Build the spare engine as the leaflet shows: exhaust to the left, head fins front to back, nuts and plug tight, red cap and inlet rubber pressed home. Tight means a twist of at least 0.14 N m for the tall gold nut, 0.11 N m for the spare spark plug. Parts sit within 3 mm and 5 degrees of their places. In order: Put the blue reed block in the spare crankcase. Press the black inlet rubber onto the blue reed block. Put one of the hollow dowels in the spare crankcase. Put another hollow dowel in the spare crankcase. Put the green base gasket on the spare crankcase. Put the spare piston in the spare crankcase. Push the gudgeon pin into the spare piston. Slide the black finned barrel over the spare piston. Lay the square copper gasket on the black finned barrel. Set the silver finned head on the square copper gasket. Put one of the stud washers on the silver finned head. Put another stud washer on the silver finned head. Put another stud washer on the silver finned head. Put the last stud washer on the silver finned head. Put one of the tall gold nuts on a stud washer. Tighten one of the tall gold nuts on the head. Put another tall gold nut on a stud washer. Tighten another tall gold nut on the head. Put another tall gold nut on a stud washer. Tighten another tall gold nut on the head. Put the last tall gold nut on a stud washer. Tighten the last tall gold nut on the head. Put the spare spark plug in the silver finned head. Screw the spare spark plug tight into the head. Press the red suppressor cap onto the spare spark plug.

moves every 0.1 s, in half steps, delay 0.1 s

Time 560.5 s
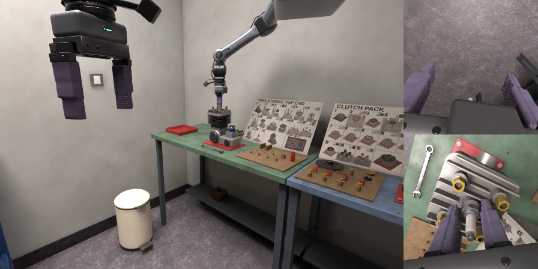C514 R525540582500600500497500600029e583428567 L458508340500600500532500595094e507421291

R500500500500386500500e498488502
R500500500500396500480
R500500500500436500500
R500500498500478500500
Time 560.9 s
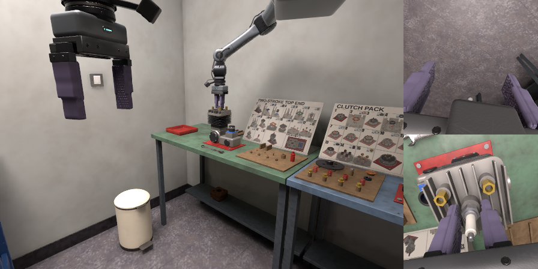C514 R525540583500600500426500567029e582427567 L458508340500600500532500595094e507421291

R500500500
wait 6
R502500500
hold
hold
R502500500500548500500
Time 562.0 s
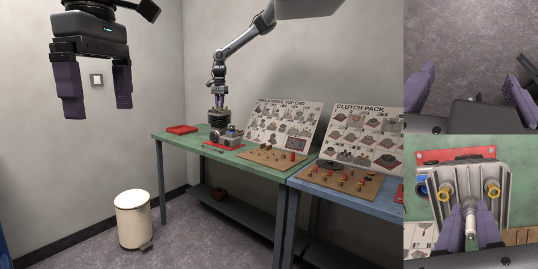C514 R525540582500600500423500564020e582427567 L458508340500600500532500595094e507421291

R502500500500596500500
R502500500500612500500
R502500500500614500500
R502500500500614500500
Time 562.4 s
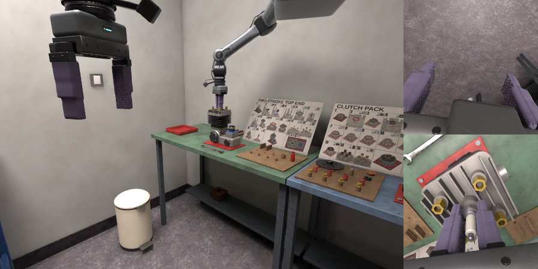C514 R525541582500600500482500598020e583428567 L458508340500600500532500595094e507421291

R502500500500612500500
R502500500500612500500
R502500500500614500500e500500500
R502500498500612500500
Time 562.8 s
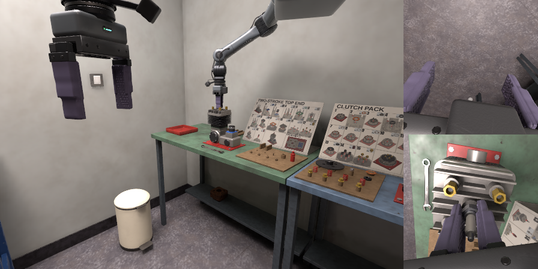C514 R525541583500600500564500577020e584429567 L458508340500600500532500595094e507421291

R502500498500612500500
R502500498500612500500
R502500498500614500500
R502500498500614500500
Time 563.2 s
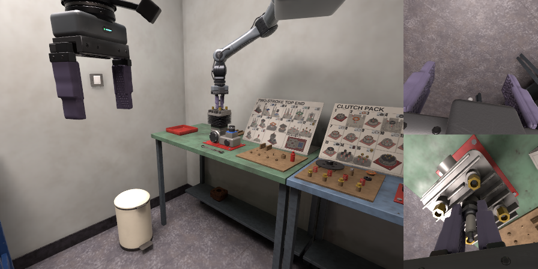C514 R525541583500600500600500500020e585431566 L458508340500600500532500595094e507421291

R502500498500612500500
R502500498500612500500
R500500498500612500500
R500500498500614500500
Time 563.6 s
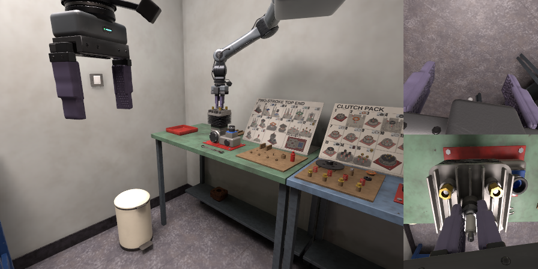C514 R525541583500600500565500424020e585432566 L458508340500600500532500595094e507421291

R500500500500612500500e500500500
R500500500500612500500
R500500500500614500500
R500500500500614500500
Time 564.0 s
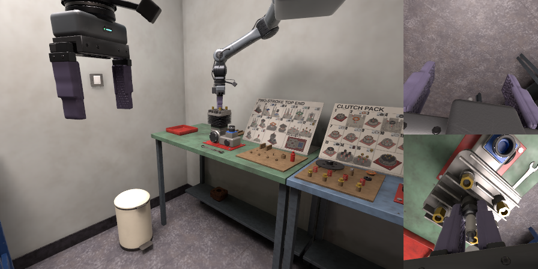C514 R525541582500600500483500401020e586433566 L458508340500600500533500595094e507421291

R500500500500612500500
R500500500500612500500
R502500500500606500514
R502500500500570500509
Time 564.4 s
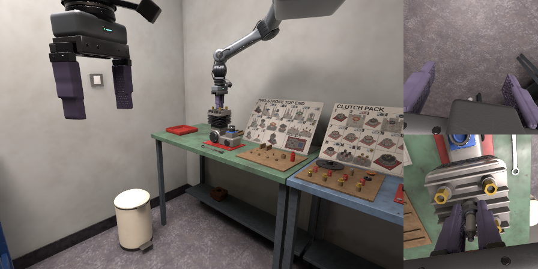C514 R525541582500600500414500449020e587435565 L458508340500600500532500595094e507421291

R502500500500522500500
R502500500500460500500
R500500500500410500500
R498500500500390500500e491488505
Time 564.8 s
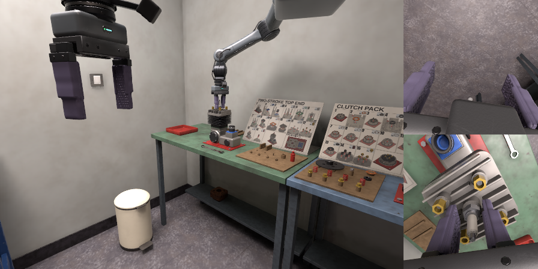C514 R526541582500600500416500446029e587435565 L458508340500600500533500595094e507421291

R498498500500386500500
R500498502500386500500
R502500500500386500500
R500500500500386500500
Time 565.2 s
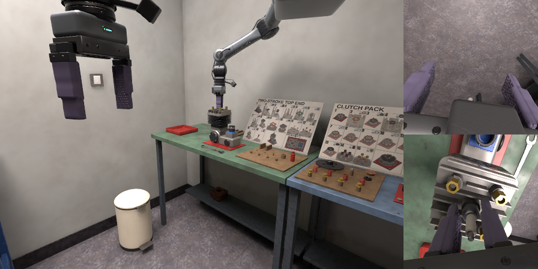C514 R525541583500600500487500401029e586432566 L458508340500600500532500595094e507421291

R500500500500386500500
R498500500500386500500
R500500500500386500500
R500500500500386500500
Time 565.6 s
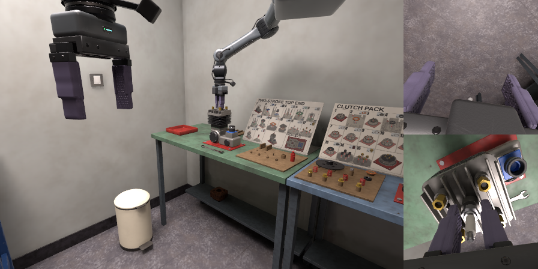C514 R525541583500600500568500427029e585432566 L458508340500600500532500595094e507421291

R500500500500386500500
R500500500500386500500
R498500500500386500500
R500500500500386500500e493490503
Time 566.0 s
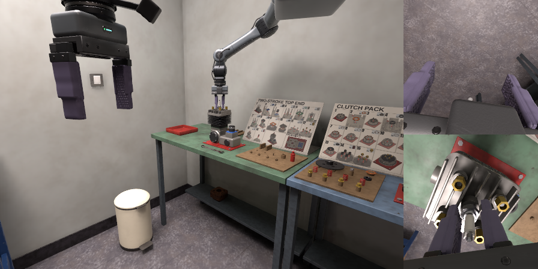C514 R525541583500600500600500506029e584431566 L458508340500600500532500595094e507421291

R500500500500386502500
R500498500500386502500
R500500500500386500500
R500500500500388500500
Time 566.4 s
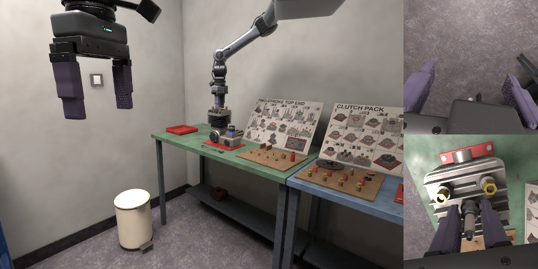C514 R525541582500600500558500581029e584429567 L458508340500600500532500595094e507421291

R500500500500388500500
R500500500502386500500
R500500500500386500500
R502500500500386500500
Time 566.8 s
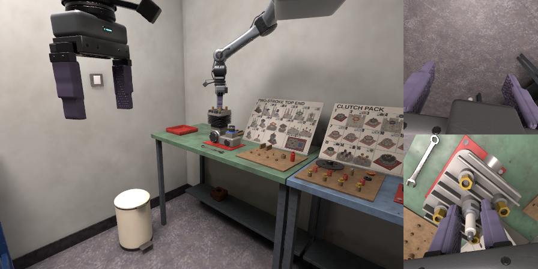C514 R525541582500600500475500597029e583428567 L458508340500600500532500595094e507421291

R500500500500394500480
R500500500500434500500
Re496492501
hold
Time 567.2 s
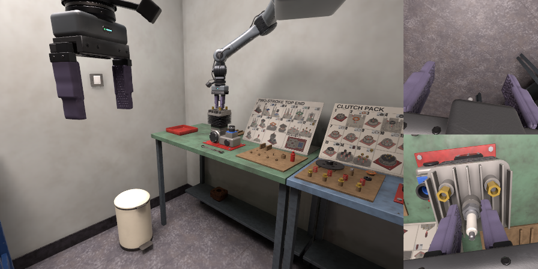C514 R525541583500600500423500564021e583427567 L458508340500600500532500595094e507421291

hold
hold
hold
hold
R502502500500548500500
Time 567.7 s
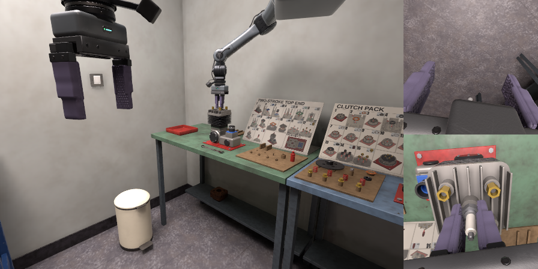C514 R525541582500600500424500564020e582427567 L458508340500600500532500595094e507421291

R502502500500596500500
R502502500500612500500
R502502500500614500500
R502502500500612500500
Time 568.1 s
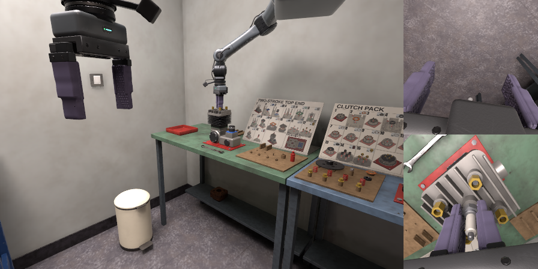C514 R525541582500600500493500600020e583428567 L458508340500600500532500595094e507421291

R502502500500612500500
R502502500500614500500
R502502500500614500500
R502502500500612500500
